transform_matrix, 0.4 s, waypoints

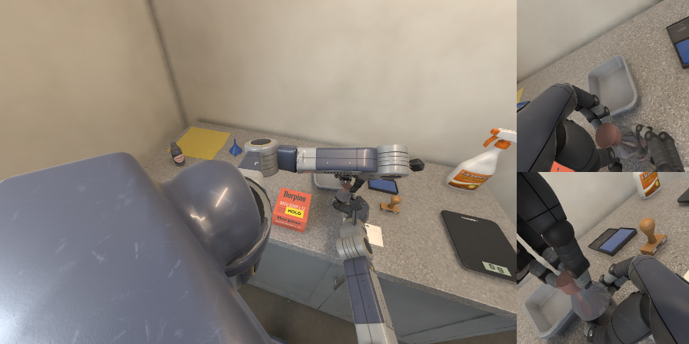R 536 326 60, 19 88 -42, 98 -21 0, 41, tips 16 17 124, 24 73 126, 6 73 125, -11 42 56, -22 41 51. L 536 332 128, 0 0 -100, -41 -91 0, 25, tips 14 -25 124, 25 -64 126, 7 -65 125, -10 -43 56, -22 -42 51. Camera 70 76 611, 32 65 -69, 90 -45 0
right matrix: 0.088 0.977 0.194 0.536 0.415 -0.213 0.885 0.326 0.906 0.003 -0.424 0.060; gripper: 0.041; thumb: 0.016 0.017 0.124; index: 0.024 0.073 0.126; middle: 0.006 0.073 0.125; ring: -0.011 0.042 0.056; little: -0.022 0.041 0.051
left matrix: 0.913 -0.409 0.002 0.536 -0.409 -0.913 -0.001 0.332 0.003 0.000 -1.000 0.128; gripper: 0.025; thumb: 0.014 -0.025 0.124; index: 0.025 -0.064 0.126; middle: 0.007 -0.065 0.125; ring: -0.010 -0.043 0.056; little: -0.022 -0.042 0.051

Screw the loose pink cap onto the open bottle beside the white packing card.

right matrix: 0.090 0.977 0.193 0.536 0.416 -0.213 0.884 0.326 0.905 0.001 -0.425 0.058; gripper: 0.026; thumb: 0.017 0.050 0.115; index: 0.022 0.057 0.122; middle: 0.006 0.058 0.121; ring: -0.011 0.043 0.056; little: -0.022 0.042 0.051
left matrix: 0.653 -0.757 0.000 0.537 -0.757 -0.653 -0.002 0.332 0.002 0.001 -1.000 0.126; gripper: 0.009; thumb: 0.020 -0.058 0.112; index: 0.021 -0.044 0.117; middle: 0.006 -0.052 0.120; ring: -0.010 -0.044 0.056; little: -0.021 -0.041 0.052
